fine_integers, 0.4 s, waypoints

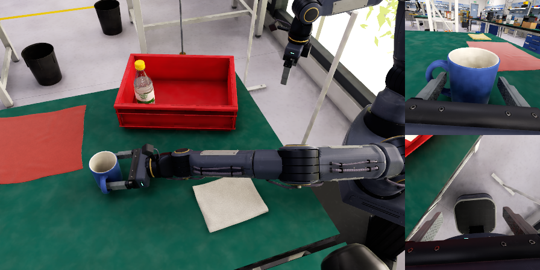R 445 -3 152, 0 0 -100, 0 -100 0, 110. L 796 570 50, 88 45 -18, 45 -89 -1, 94. Camera 323 910 791, 30 -60 -75, -89 -46 1
44534,-329,15222,31398,-7,-28,11000,79604,57000,4956,-21418,-5091,-17886,9411

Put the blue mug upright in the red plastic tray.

44527,-336,15224,31408,-7,-15,11000,81976,58097,4418,-21414,-5093,-17891,9411
